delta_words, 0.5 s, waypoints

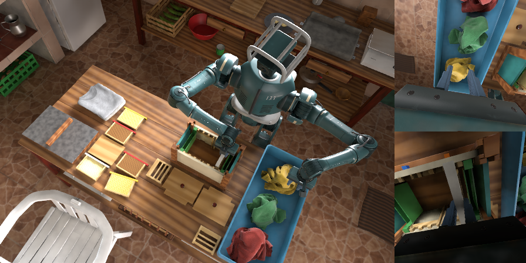R 221 1355 616, 0 100 -1, 87 0 -49, 17. L 521 1245 417, 0 100 0, -87 0 49, 36. Base. Camera 1548, 5 88 48, 100 -6 0

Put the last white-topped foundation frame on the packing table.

R left 5 up 103 tipaway 0 close 17 L right 0 B500500500
